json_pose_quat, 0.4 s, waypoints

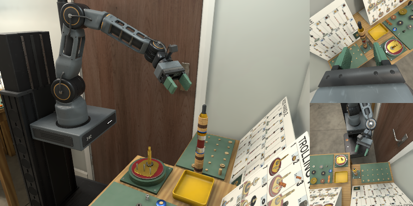R 577 -7 336, 70 -45 -56, -55 -84 0, 60. Base. Camera 761 -742 567, -33 87 -37, 93 36 1
{"arm": {"position": [0.577, -0.007, 0.336], "rotation": [0.133, 0.845, -0.253, 0.452], "gripper": 0.060}, "base": [0.000, 0.000, 0.000]}

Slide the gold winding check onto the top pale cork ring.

{"done": true}
